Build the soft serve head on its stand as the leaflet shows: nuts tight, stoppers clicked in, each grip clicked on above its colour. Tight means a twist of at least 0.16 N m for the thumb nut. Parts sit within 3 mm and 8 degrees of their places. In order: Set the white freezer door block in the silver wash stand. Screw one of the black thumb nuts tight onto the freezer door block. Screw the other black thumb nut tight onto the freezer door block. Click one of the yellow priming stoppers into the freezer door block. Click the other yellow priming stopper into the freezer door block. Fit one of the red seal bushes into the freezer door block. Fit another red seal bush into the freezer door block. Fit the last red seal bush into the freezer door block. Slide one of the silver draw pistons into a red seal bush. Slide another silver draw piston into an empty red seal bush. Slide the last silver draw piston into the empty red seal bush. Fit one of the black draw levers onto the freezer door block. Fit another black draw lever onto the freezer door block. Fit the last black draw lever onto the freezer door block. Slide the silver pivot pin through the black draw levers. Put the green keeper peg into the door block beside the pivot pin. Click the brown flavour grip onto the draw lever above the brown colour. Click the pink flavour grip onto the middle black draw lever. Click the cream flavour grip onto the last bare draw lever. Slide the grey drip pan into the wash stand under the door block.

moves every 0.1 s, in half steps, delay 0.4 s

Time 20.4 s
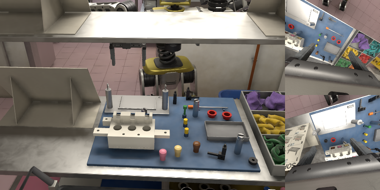C533 R486623504500600500600500493110e431582548 L568602505500600500599500515110e620568551

R502514488
R503524476
R503534466
R507544454
R508552446
R508554440
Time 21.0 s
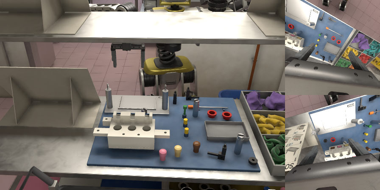C533 R486626501500600500600500493100e432583547 L568602505500600500599500515110e620568551

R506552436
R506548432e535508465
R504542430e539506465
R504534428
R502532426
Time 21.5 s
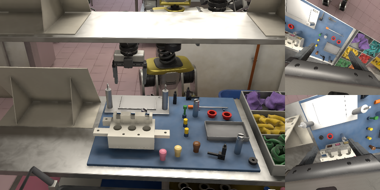C533 R488639487500600501600500493100e438587538 L568602505500600500599500515110e620568551

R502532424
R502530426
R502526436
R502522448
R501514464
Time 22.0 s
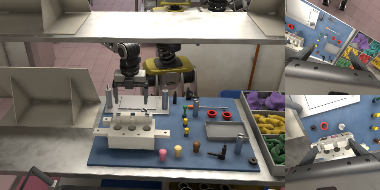C533 R489649467500600501600500493100e450590528 L568602505500600500599500515110e620568551

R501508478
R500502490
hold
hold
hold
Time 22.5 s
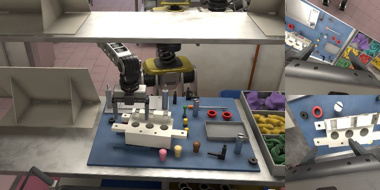C533 R489654455500600501600500493100e461595521 L568602505500600500599500515110e620568551

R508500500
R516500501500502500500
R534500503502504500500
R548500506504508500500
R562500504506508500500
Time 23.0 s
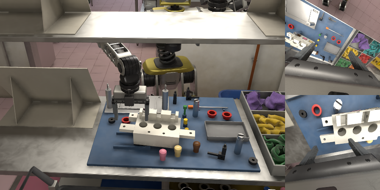C533 R489654455500600500600500493100e461596521 L568602505500600500599500515110e620568551

R568500504506508500500
R562502504504508500500
R550506504504506500500
R538516503502504500500
R530526501
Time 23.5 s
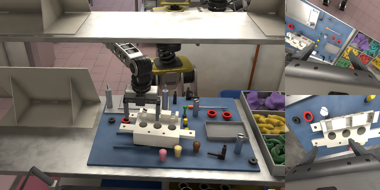C533 R503654456500600504599500487100e471596518 L568602505500600500599500515110e620568551

R520524501
R512518500
R504508500500500500500
hold
R500500500
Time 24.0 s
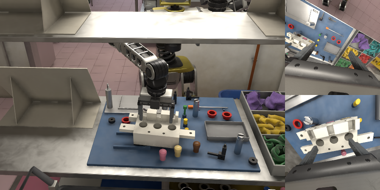C533 R512659456500600506599501483100e478599517 L568602505500600500599500515110e620568551

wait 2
R500506502
R500512502
R498520502
R500522502
R500524504
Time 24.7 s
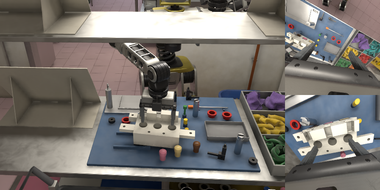C533 R513660456500600506599501483100e479600516 L568602505500600500599500515110e620568551

R500526502
R500526502e502506498
R500524502
R500520502
R498516502
